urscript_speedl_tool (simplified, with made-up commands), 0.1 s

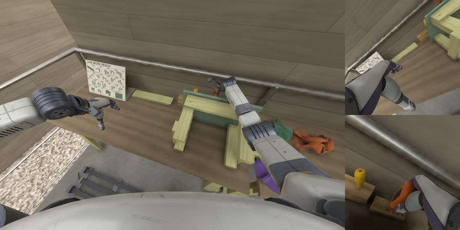R 319 583 652, -9 99 12, 40 -7 91, 38, tips 11 17 128, 20 69 129, -4 69 135, -10 43 56, -22 42 51. L -291 432 324, 0 100 0, -25 0 -97, 96, tips 15 12 123, 21 -106 124, 4 -107 125, -13 -107 121, -28 -104 102. Base. Head 0 52. Camera 786, 0 79 62, 100 0 0

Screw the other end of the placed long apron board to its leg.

right: speedl(in_tool([0.005, -0.001, -0.021, 0.00, 0.00, 0.00]), a=5)
right: rq_move(196)
right: set_thumb([0.000, 0.000, 0.000])
right: set_index([0.000, 0.000, 0.000])
right: set_middle([0.000, 0.000, 0.000])
right: set_ring([0.000, 0.000, 0.000])
right: set_little([0.000, 0.000, 0.000])
left: speedl(in_tool([0.000, 0.000, 0.000, 0.00, 0.00, 0.00]), a=5)
left: rq_move(2)
left: set_thumb([0.000, 0.000, 0.000])
left: set_index([0.000, 0.000, 0.000])
left: set_middle([0.000, 0.000, 0.000])
left: set_ring([0.000, 0.000, 0.000])
left: set_little([0.000, 0.000, 0.000])
set_base([0.000, 0.000, 0.00])
set_head([0.00, 0.00])
